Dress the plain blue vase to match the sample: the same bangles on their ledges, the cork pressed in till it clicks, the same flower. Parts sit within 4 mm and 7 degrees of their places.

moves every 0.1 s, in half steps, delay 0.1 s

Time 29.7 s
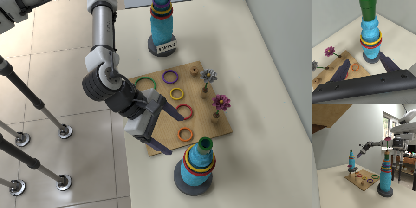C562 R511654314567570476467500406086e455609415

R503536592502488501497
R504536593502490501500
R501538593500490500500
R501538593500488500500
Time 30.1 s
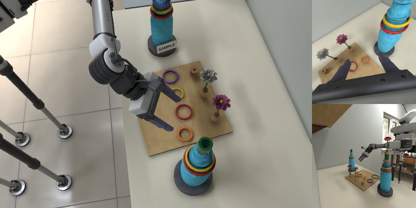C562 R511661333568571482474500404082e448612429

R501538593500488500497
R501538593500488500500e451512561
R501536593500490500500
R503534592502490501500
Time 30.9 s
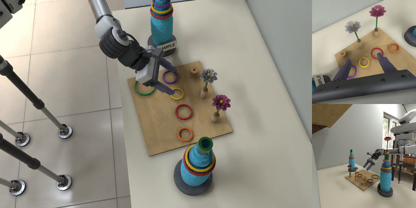C562 R512675369570571492488500401076e429620451

R502526568500492500500e462508526
R502524559500492500500e466508524
R501524554500492500497e472508518
R500526540
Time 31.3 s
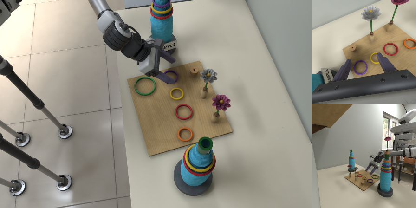C562 R513680382571571496494500400076e421622457

R501530530500496500500
R502530520
R500534516
R498536509
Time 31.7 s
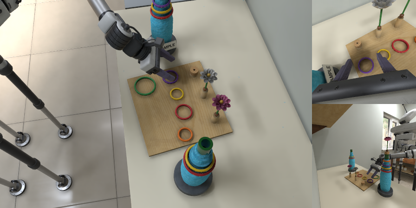C562 R513687388571571497496500400073e417625459

R500536503
R500536500
R500532500
R500526500
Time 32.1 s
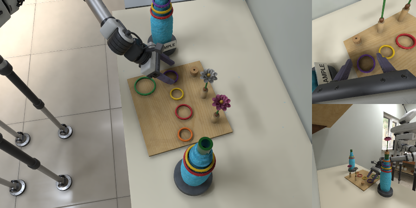C562 R513694389571571497496500400073e417630459

R500522500e503510497
R501514498
R500510500
hold
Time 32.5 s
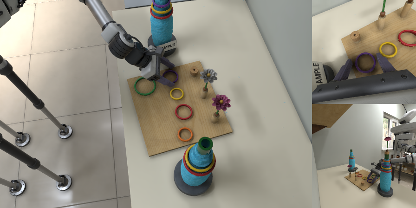C562 R513698389571571498496500400073e417633459

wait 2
R500502500500500500497
R498502499
hold
R498502499500500503497
R498502499500500503497
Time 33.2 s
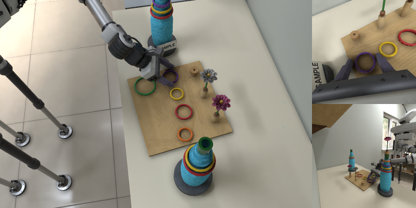C562 R513698389571570498496500400070e417634459

R500502500500500500497
R500502500500500500497
R500502500500500500497
R500502500500500500497
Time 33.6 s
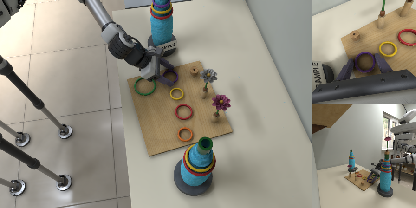C562 R512698389571571498497500400064e417634459

R500502500500500500497
R500502500500500500497
R500502500500500500497
hold
R500502500500500503497
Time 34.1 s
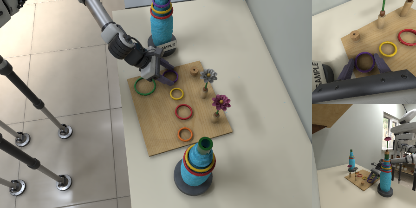C562 R512698389571570498497500400059e417634459

hold
R500502500500500500500
hold
hold
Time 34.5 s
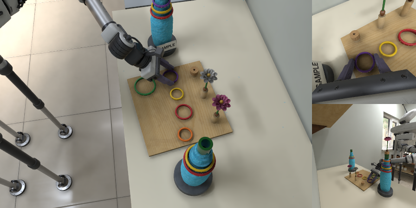C562 R512698389571571498497500400059e417634459

R500496500
R500488500
R501472498
R501460498
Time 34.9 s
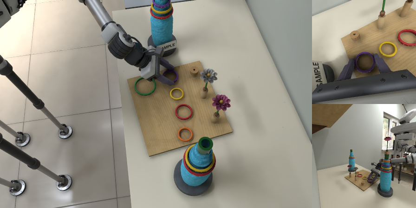C562 R512697389571571498497500400059e417633459

R501446498e503456503
R500438497
R501434490
R500432482500502500500
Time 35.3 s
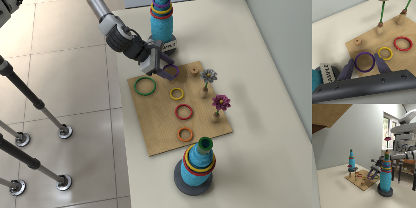C562 R512687388571571498497500400059e417626460

R499432467500506500500
R501428456500508500500e520450486
R502424446500508500500e527444478
R503422442500510500500
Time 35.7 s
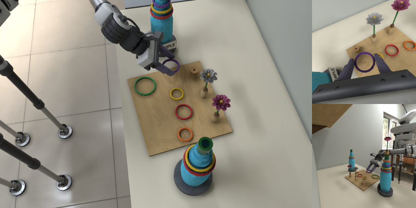C562 R512673382571571495493500400059e419617458

R501422440500510500500
R502418439500510500500
R501420438500510500500
R501422435500510500500
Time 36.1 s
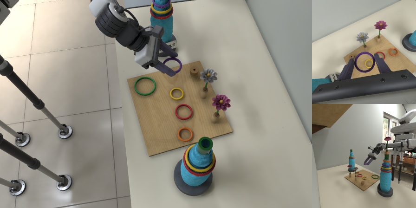C562 R513657370570571491487500401059e425607453

R501422435500510500500
R501420438500508500500
R501420438500508500500e524456463
R502422436500510500500e522452459
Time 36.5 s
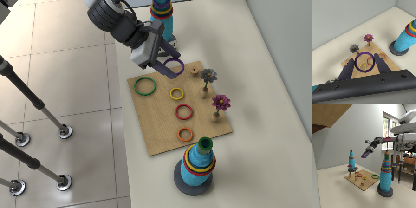C562 R513641357569571486480500402059e430599446

R502426436500510500500e531480461
R502430439500510500500e538504462
R507442440500508500500
R510456443500508500500
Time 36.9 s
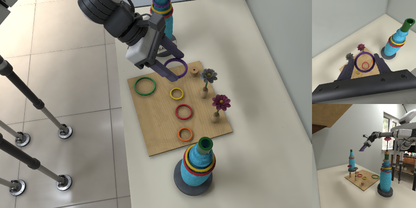C562 R513626344568571482474500404059e437594438

R511466441498506499500
R514476441498504499500
R518484439500504500500e536500446
R521490436500504500500e544522443
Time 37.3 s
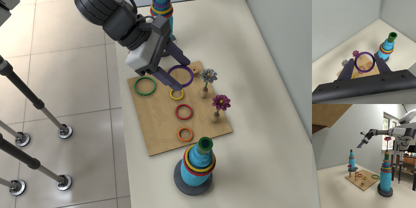C562 R515618332567571478470500405059e443591428

R520494433500504500500e542524441
R520496433500504500500
R522498432498504499500
R522498432498504499500
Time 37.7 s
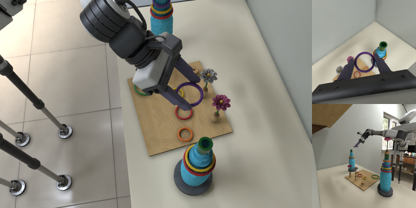C562 R519617319566571477467500406059e451594416

R522500432500504500500
R520500433501504498500
R518500439500504497500
R517504449498504499500
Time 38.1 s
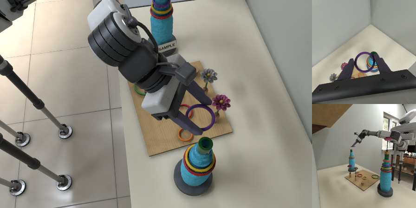C562 R524617305566571475464500407059e455594403

R512512465
R508522478
R503530490
R502538494
